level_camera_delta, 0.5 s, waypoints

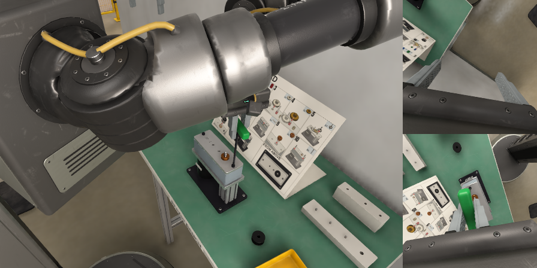R 87 444 487, -1 100 -1, -94 -1 -34, 17. L -178 298 928, 0 100 0, -83 0 55, 110. Base. Camera 1554, 0 68 73, 100 0 0

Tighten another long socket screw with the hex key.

R500497499500500500483 L500500500 B500500500
